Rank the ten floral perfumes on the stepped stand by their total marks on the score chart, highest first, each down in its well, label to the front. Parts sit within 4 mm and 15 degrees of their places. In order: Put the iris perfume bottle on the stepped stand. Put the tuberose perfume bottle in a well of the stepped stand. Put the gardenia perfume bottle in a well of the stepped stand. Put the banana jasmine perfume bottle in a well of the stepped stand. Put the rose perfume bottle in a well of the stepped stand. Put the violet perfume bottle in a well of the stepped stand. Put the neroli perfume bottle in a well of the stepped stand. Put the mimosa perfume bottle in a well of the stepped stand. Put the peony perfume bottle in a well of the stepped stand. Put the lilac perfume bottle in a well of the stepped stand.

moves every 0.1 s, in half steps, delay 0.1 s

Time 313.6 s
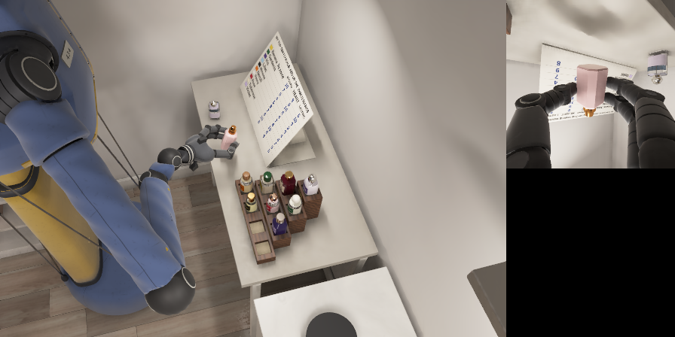C557 R479838502567537564431500573044t500467676i515533678m485533678e449778345

R493512505517500479500
R495512507517500481500
R495514505518498483500i500485496
R495512505516498483500
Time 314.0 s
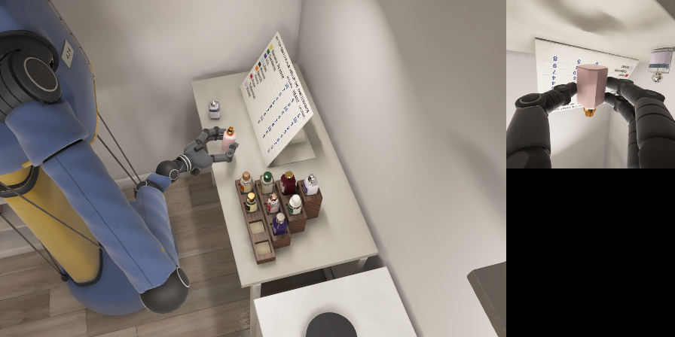C557 R478841503571520568431500572044t500467676i515533678m485533678e445784348

R494512503514500484500
R495512505512500486500
R497516507512500488500
R497522507511500490500
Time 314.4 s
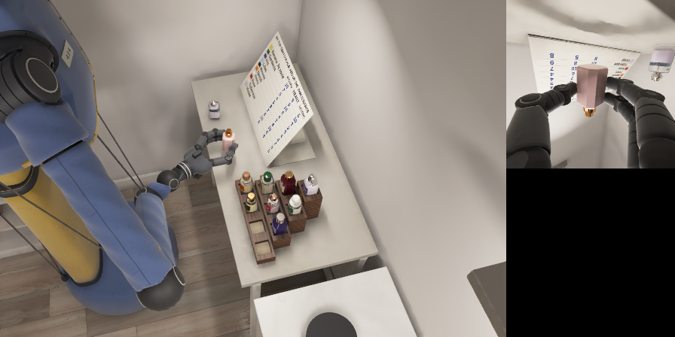C557 R477844504572504570430500572043t500467676i515533678m485533678e441790352

R496526503507500493500e495518517
R496526501503500495500
R498526500
R498522500
